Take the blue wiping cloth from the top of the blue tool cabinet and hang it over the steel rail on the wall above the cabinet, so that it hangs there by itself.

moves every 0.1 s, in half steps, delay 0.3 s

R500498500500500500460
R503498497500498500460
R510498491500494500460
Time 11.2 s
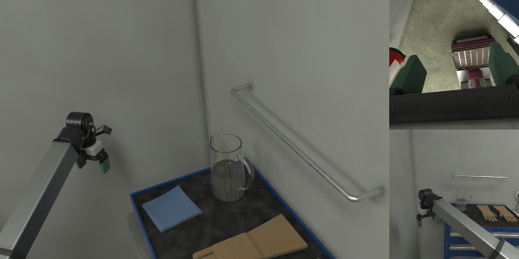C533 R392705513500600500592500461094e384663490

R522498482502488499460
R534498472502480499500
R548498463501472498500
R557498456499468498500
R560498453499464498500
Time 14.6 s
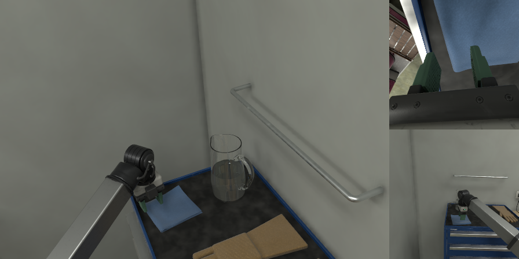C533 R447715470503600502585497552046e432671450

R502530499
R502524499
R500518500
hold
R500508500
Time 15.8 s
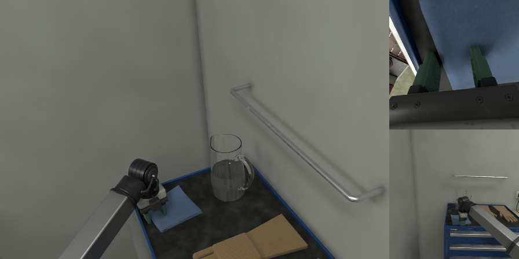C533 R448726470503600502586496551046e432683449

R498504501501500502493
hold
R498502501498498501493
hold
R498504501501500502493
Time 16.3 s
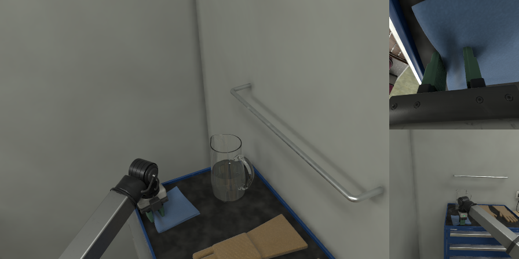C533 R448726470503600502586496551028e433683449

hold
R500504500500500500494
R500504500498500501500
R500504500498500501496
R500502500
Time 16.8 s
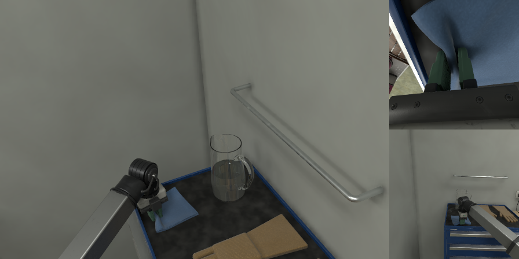C533 R448726470503600502586496552010e433683449

R500494500502500499500
R502478501503502497500
R505450503503502495497
R508426506504502491500
R512406507507504488500
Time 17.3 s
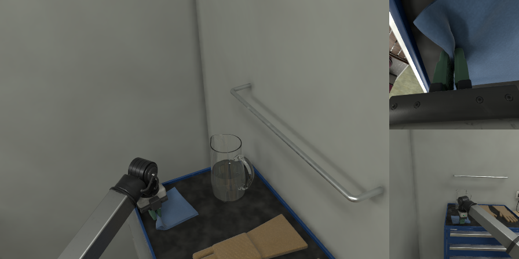C533 R448725470504600502586495552006e432682449

R514394507509504485504
R516390506509504485500
R519392503507504486500
R527392501507504486500
R533392500508504483500
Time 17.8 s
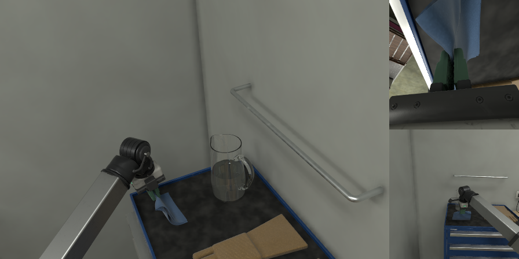C533 R451702472514599508586484548005e431664449

R536396497508504483500
R542398493508506483500
R549398491510504481500
R555402490509504479500
R559406487509502479500
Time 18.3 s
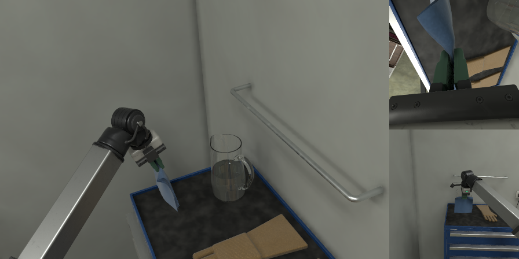C533 R459673472528595514584468543006e432639447

R564410483509502479500
R569412480509504479500
R573416479509504479500
R577418478509502479500
R577420478509502479500
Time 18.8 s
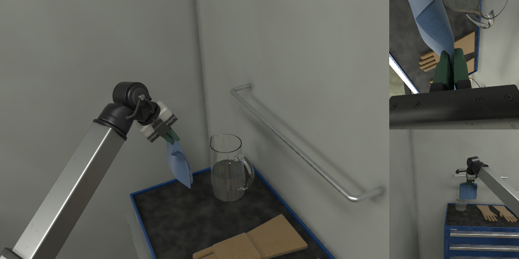C533 R475647468546586521578449537005e439618441

R576422476509504479500
R578422475509504479500
R579422477509502479500
R583426478509502479500
R586436482509504479500
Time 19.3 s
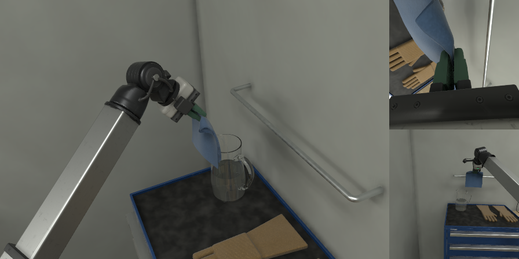C533 R496626462562574526568433530005e451603434

R592446486509504479500
R591458491508502481500
R592470495505500486500
R589480500503500489500
R590490503503500489500
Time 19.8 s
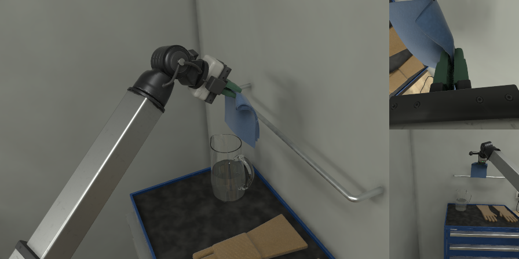C533 R520608457575559530555419522005e467593428

R584496505505500488500
R576500505504500491500
R554498502502500493500
R534498504503500495500
R513498503
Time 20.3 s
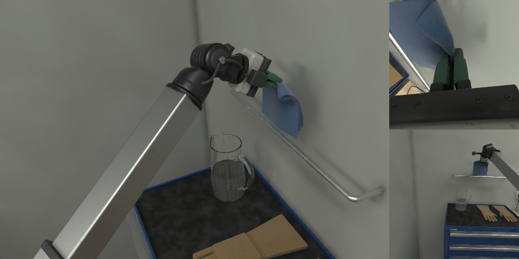C533 R545605458580550533546413519005e487593428

hold
R498498501
hold
hold
hold
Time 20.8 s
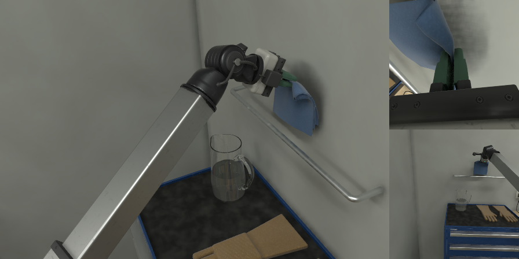C533 R551605458582547533544412517005e494594428

hold
hold
hold
hold
hold
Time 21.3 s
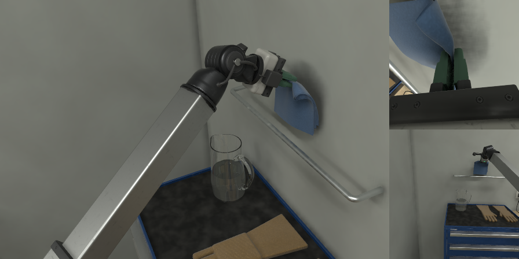C533 R551606458582547533544412517005e494595428

hold
hold
hold
hold
hold
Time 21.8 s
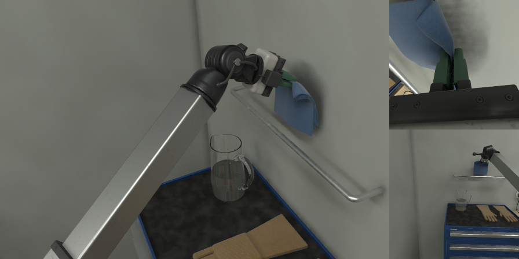C533 R551606458582547533544412517005e494595428

hold
hold
hold
hold
hold
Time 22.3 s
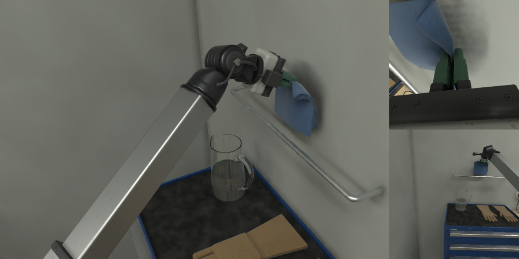C533 R551606458582547533544412517005e494594428

hold
hold
hold
R498510501499500498500
R498524501501500496500
R501544502502500493500
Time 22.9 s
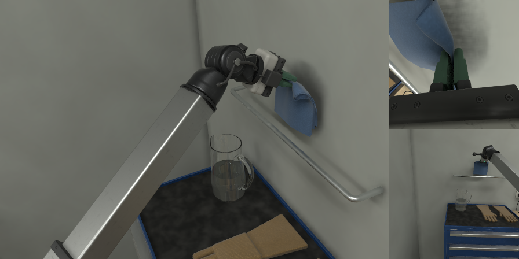C533 R551606458582547533544412517005e494595428

R499562502502500493500
R496572501504500491500
R494576500504500491500
R481568492503500489500
R466554488505500488500
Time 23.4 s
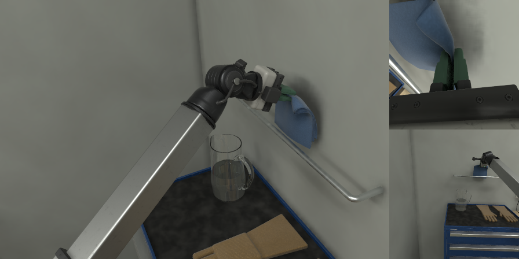C533 R551617458584543534540410516005e493605428

R450536482505500488500
R443524480503500489500
R452526482503500489500
R466532488505500488500
R482538494503500489500
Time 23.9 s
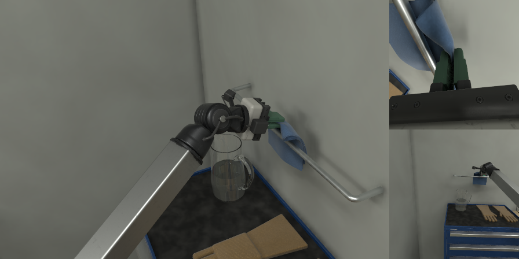C533 R543632455588532536530405512005e485626423

R496540499504500491500
R502540501504500491500
R505540503504500493500
R505534503502500493500
R502524501
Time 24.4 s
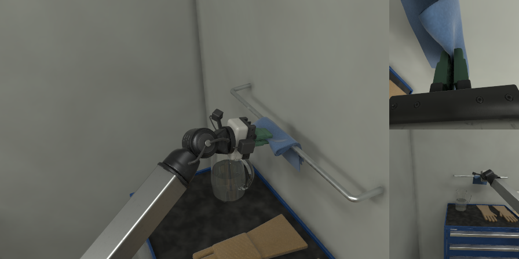C533 R537642452590522537520402508005e476640419

R501514502501500498500
R501504502
hold
hold
hold
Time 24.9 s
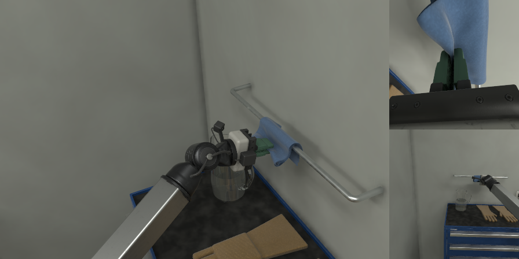C533 R538650453591517537516402506005e476650419

hold
hold
hold
hold
hold
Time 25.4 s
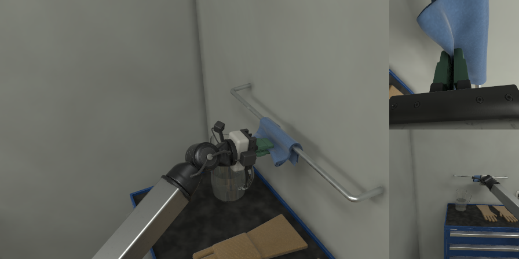C533 R538650453591517537516402506005e476650419

hold
hold
hold
hold
hold
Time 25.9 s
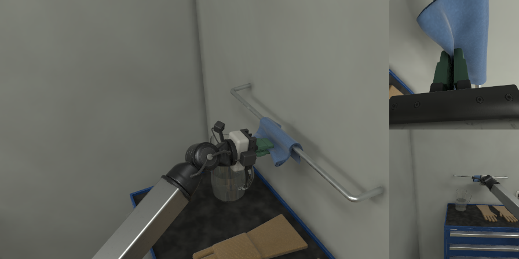C533 R538650453591517537516402506005e476650419

hold
hold
hold
hold
hold
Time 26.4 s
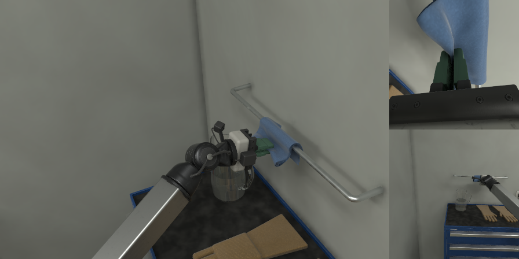C533 R538650453591517537516402506005e476650419

hold
hold
hold
R500498500500500500540
R500498500500500500540
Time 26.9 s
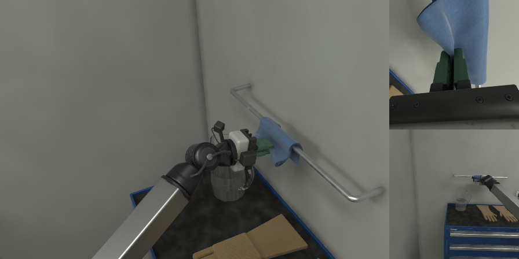C533 R538650453591517537516402506005e476650419

R498498501500500500540
R498498501500500500524
hold
hold
hold
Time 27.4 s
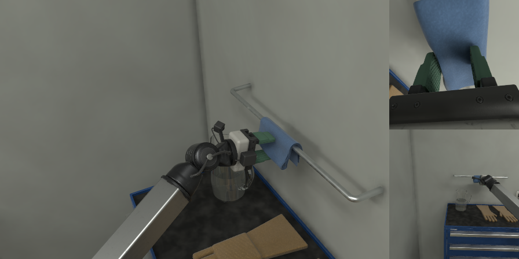C533 R538650453591517537516402506045e476650419

hold
hold
hold
R498498501
R493496498
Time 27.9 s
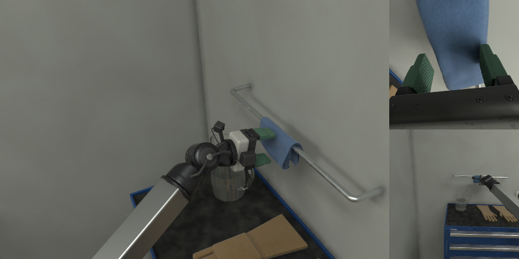C533 R538650453591517537516402506069e476650419

R484494496
R471490491
R457488484
R441484478
R427480474
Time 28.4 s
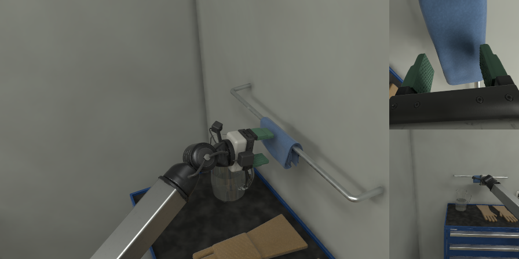C533 R536649452591517537516402506069e475649419

R422478471
R425480472
R436484477
R450486482
R468490488
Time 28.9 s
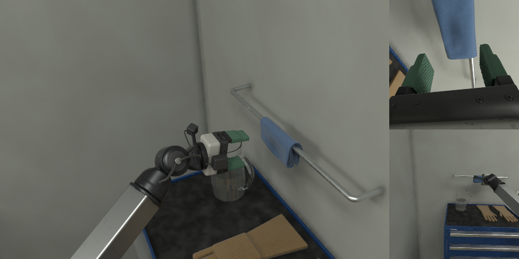C533 R518645445591517537516402506069e459646412

R480494493
R491496498
hold
hold
hold
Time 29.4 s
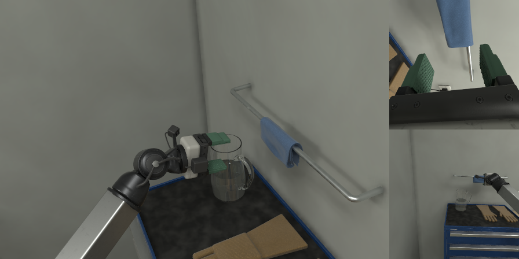C533 R508642441591517537516402506069e448644407

hold
hold
hold
hold
hold
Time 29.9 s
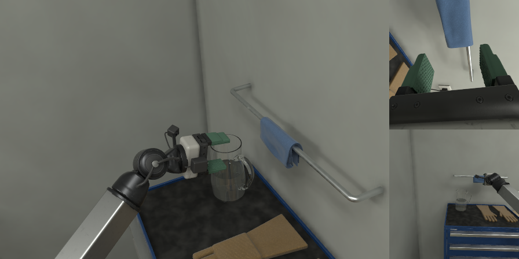C533 R508642441591517537516402506069e447644407

hold
hold
hold
hold
hold
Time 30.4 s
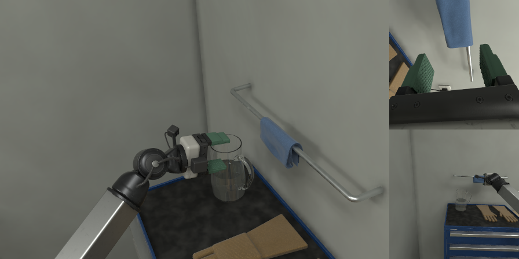C533 R508642441591517537516402506069e447644407

done
